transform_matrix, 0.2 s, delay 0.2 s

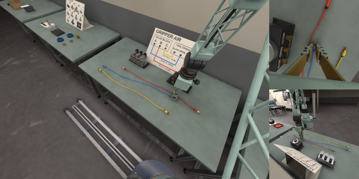R 565 304 28, 0 0 -100, -98 -18 0, 14. Base. Camera 35 257 731, 44 37 -82, 65 -76 0
matrix: 0.179 -0.984 0.000 0.565 -0.984 -0.179 -0.002 0.304 0.002 0.001 -1.000 0.028; gripper: 0.014
base: 0.000 0.000 0.000

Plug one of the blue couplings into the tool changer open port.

matrix: 0.232 -0.973 0.002 0.567 -0.973 -0.232 -0.001 0.305 0.001 -0.001 -1.000 0.058; gripper: 0.000
